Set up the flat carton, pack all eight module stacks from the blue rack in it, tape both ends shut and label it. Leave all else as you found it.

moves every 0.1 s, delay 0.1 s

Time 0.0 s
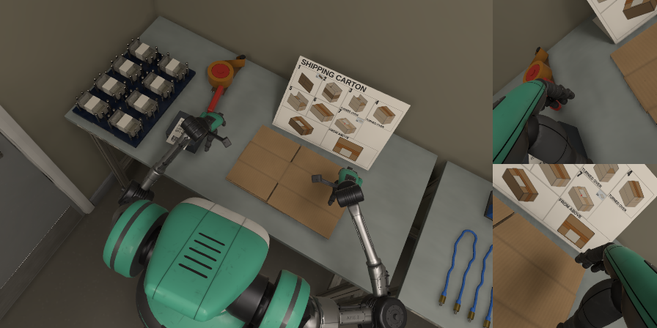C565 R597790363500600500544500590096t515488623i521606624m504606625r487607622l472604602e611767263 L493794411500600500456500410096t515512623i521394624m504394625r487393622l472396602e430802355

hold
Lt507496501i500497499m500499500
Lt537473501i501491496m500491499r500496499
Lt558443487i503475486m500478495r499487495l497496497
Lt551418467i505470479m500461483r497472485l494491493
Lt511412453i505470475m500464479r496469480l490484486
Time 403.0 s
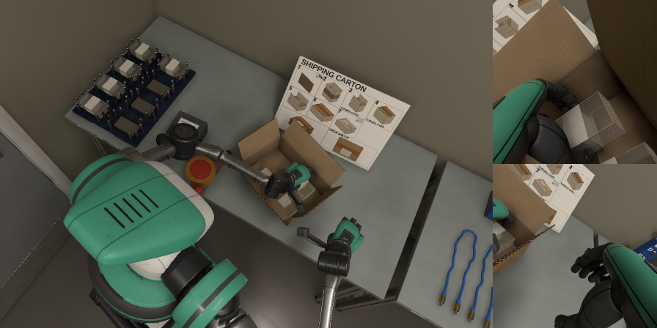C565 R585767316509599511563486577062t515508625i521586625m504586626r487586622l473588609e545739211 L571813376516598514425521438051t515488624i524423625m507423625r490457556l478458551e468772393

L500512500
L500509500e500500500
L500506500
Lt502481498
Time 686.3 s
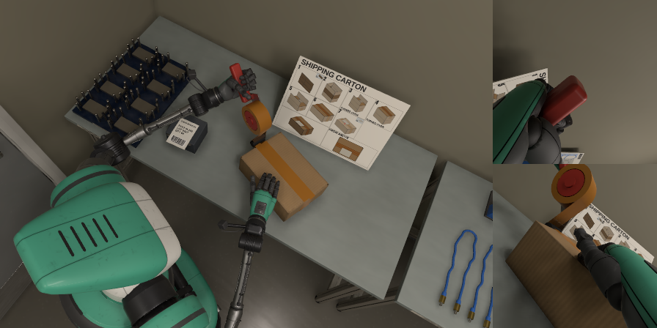C565 R535809364519579558522439576000t555604575i521612621m504615623r487610620l468605602e504811239 L525743440572434479450472418044t473519606i520459565m506461565r490467562l479463563e407793394

Ri503489504r502490503
Ri500490504m499488503r498490503
Ri496492503m495488503r493490503
Ri493493502m493488503
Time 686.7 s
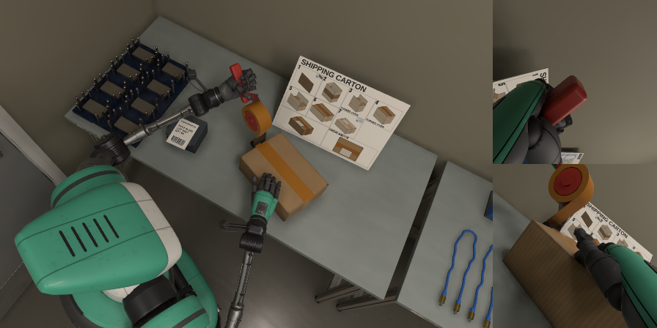C565 R536809364519579559523439575000t555604575i526611622m509614623r492610621l468605602e504811239 L525743441572434479450472418044t473519606i520459565m506461565r490467562l479463563e407793394

Ri492493502m493488503r493490503 L500499501
Ri494495502m494488503r494489503 L500499501
Ri498497501m497488503r497489503
Ri502498501m502488503r501490503
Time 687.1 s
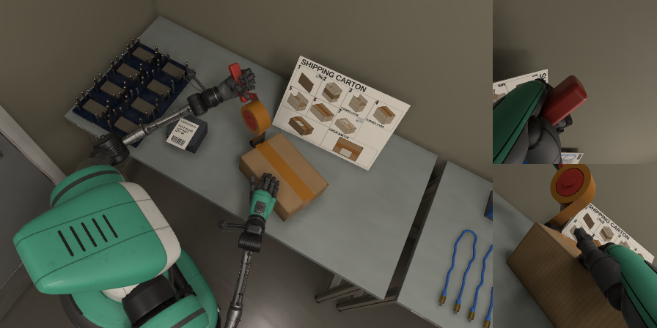C565 R534809364518579559522439576000t555604575i517612621m500614624r484610621l468605602e504811239 L524743441572434479450472418044t473519606i520459565m506461565r490467562l479463563e406793394

Ri507498501m506488503r505490503
Ri508499501m507487503r508489502
Ri508499501m507487503r508489502 L502501501
Ri507499501m506486503 L500502502498500499500
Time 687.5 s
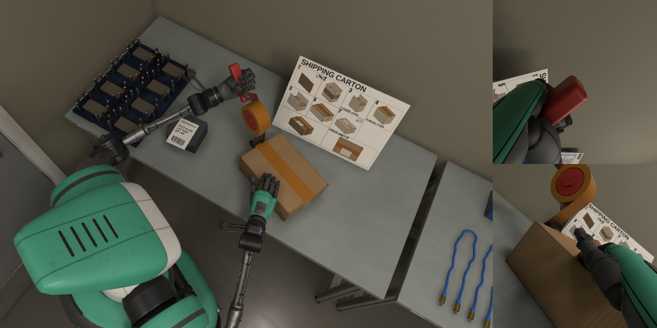C565 R535809364519579558521439576000t555604575i521612621m503615624r487610621l468605602e504811239 L524743441572434479450472418044t473519606i520459565m506461565r490467562l479463563e406793394

Ri503495502m503486503r502488503 L499503504497500498500
Ri498493503m498487503r497489504 L498505505496500498500
Ri494492503m494487503r493489504 L498506505495500497500
Ri492492503m493487503r493489504 L498506505494500497500
